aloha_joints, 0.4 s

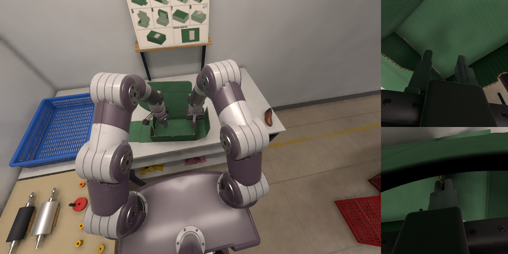R joints -9 33 22 97 -5 21 21, 474 -133 58, 11 -2 -99, -13 -99 0, 2. L joints -18 40 10 96 -2 31 -39, 484 54 84, 7 -1 -100, -86 -51 -6, 38. Torso joints 688. Base. Head -11 57. Camera 11 -14 750, 53 -11 -84, -20 -98 0
[-0.319, 0.695, 0.167, 1.671, -0.033, 0.538, -0.687, 0.40, -0.152, 0.584, 0.383, 1.696, -0.088, 0.375, 0.363, 0.02, 0.688, 0.000, 0.000, 0.000, -0.199, 0.999]

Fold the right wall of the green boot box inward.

[-0.249, 0.568, 0.199, 1.777, -0.045, 0.423, -0.212, 0.40, -0.153, 0.597, 0.383, 1.686, -0.100, 0.385, 0.374, 0.03, 0.687, 0.000, 0.000, 0.000, -0.200, 0.999]
